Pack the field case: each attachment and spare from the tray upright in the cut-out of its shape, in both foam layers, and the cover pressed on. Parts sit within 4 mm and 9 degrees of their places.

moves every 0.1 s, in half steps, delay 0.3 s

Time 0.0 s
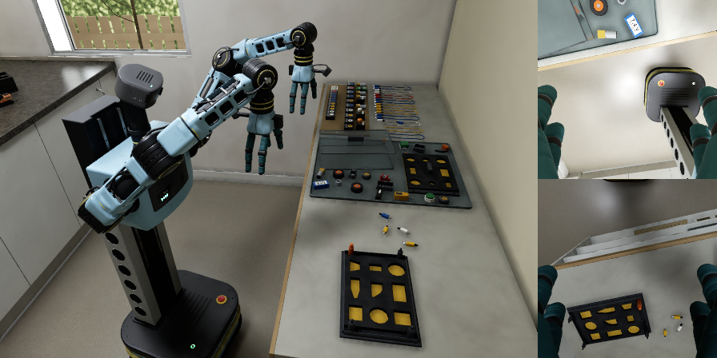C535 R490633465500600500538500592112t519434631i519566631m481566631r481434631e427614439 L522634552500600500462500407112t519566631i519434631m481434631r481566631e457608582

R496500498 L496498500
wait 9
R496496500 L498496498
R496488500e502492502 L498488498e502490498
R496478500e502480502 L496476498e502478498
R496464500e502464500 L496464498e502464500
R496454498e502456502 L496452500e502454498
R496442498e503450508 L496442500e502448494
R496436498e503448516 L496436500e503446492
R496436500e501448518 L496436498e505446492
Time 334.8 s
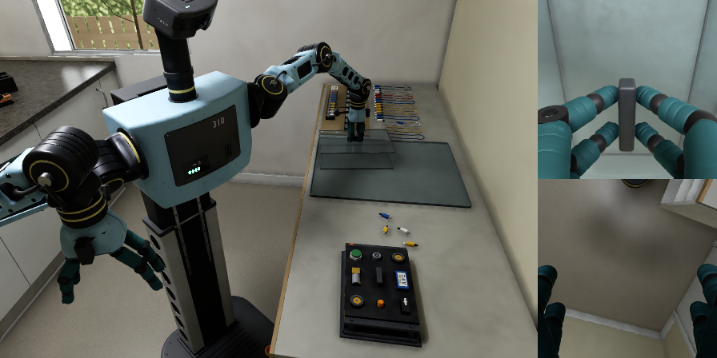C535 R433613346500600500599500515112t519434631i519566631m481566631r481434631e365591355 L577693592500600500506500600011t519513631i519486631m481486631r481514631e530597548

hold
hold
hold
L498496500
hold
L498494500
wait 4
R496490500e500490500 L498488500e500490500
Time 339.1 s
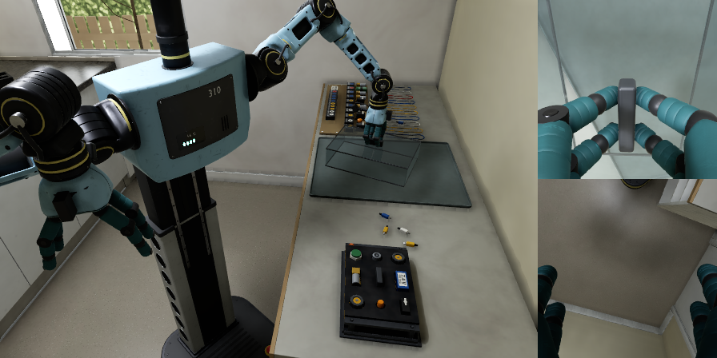C535 R434595346500600500599500515112t519434631i519566631m481566631r481434631e366573355 L584672547500600501550499587007t519511629i519488630m481488630r481511630e530562544

L489492389500530500500
L483492389498530500500e516518493
L483494389498530500500i500539471r500462472
L483496391498530500500
L483496395498530500500
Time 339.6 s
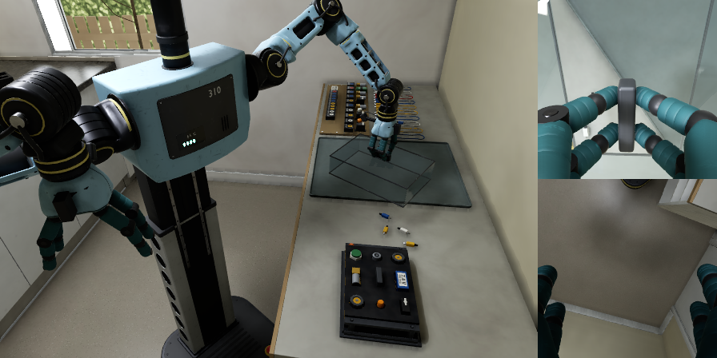C535 R434595346500600500599500515112t519434631i519566631m481566631r481434631e366573355 L585671522500600501569499573007t519511629i519488630m481488630r481511630e534562541

L483496397498528500500
L479494396498528500500
L477494394500528498500
L473492394500528498500
L471494394498528500500
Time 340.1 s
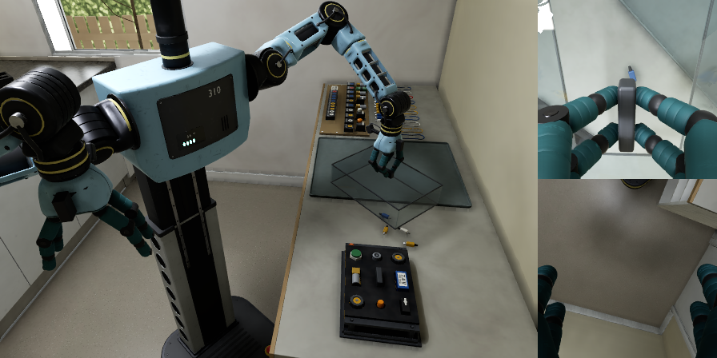C535 R434595346500600500599500515112t519434631i519566631m481566631r481434631e365573355 L581671496500600501585500553007t519511629i519488630m481488630r481511630e539569539

L469496394498528500500
L469496396498528500500
L469496398498528500500
L469496398500528500500
L471494394498528500500
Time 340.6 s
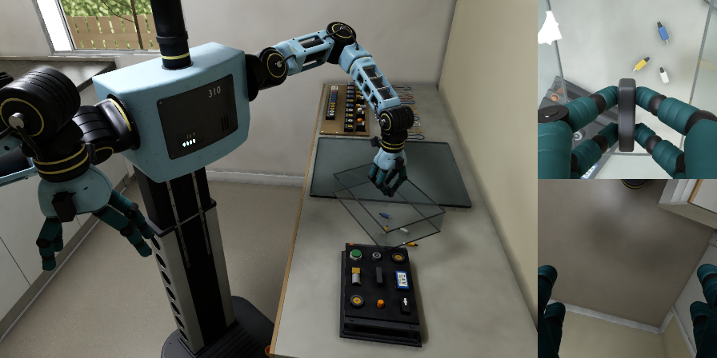C535 R433595346500600500599500515112t519434631i519566631m481566631r481434631e365573355 L576670473500600501594500534007t519511629i519488630m481488630r481511630e545583535

L471494394500528500500
L469494396498528500500
L469496400500528498500
L470496404498526498500
L472496410498524498500
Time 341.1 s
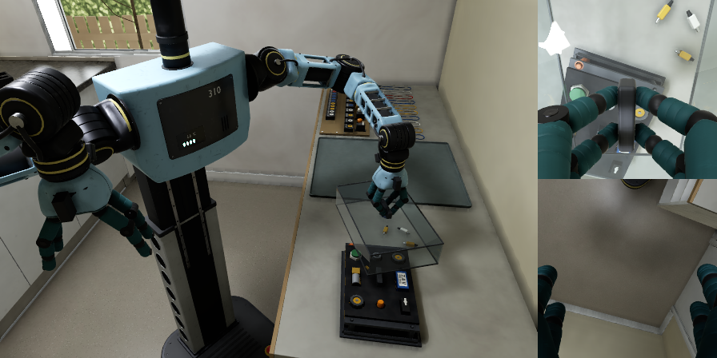C535 R434595346500600500599500515112t519434631i519566631m481566631r481434631e365573355 L570670449500600500599500513007t519511629i519488630m481488630r481511630e550603522

L473496418498522500500
L477496426498520500500
L478498434498518500500
L483508449498514498500
L488520465500510498500t500477487i500539470m500539470
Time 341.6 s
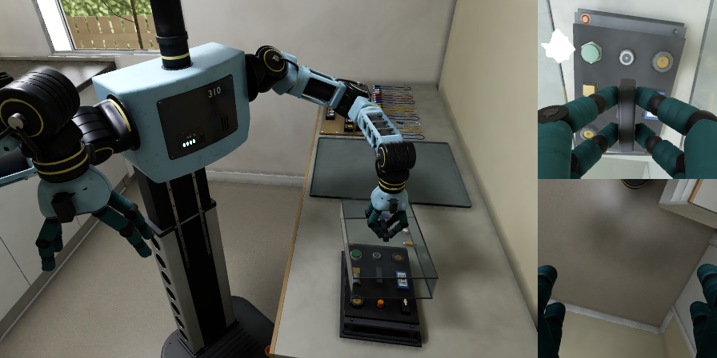C535 R433595346500600500599500515112t519434631i519566631m481566631r481434631e365573355 L565670428500600501600500494007t519511629i519488630m481488630r481511630e552614504

L493528482
L496528494
L498524500498500500500
L498516504
L498508504
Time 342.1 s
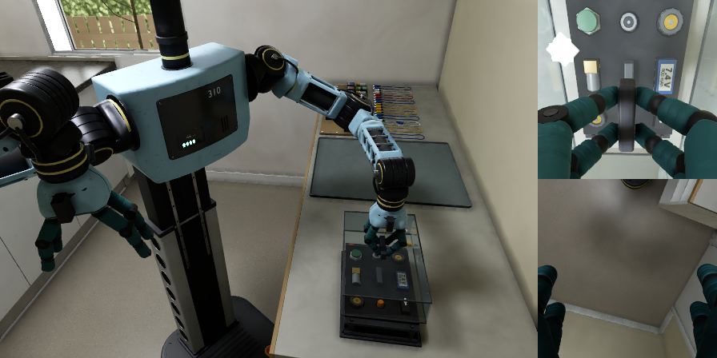C535 R433595345500600500599500515112t519434631i519566631m481566631r481434631e365573355 L562672417501600501599500484007t519511629i519488630m481488630r481511630e551618493

hold
L500498502
hold
hold
hold
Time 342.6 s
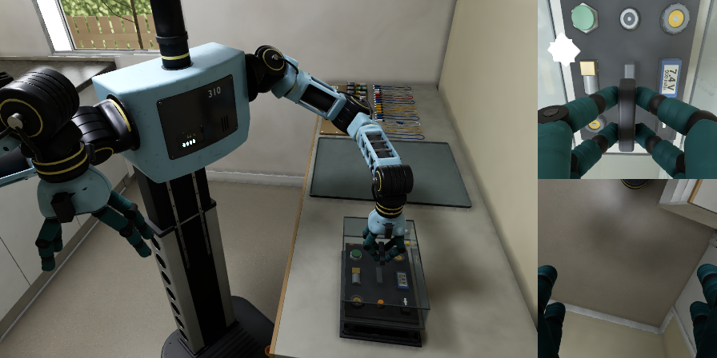C535 R433595346500600500599500515112t519434631i519566631m481566631r481434631e365573355 L561677417501600500599499484007t519511629i519488630m481488630r481511630e551619493

hold
L500498504
hold
hold
L498498504
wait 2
L500500502500500502500
L502504500500500504500
L504508500498500504500
L506512502498500504500
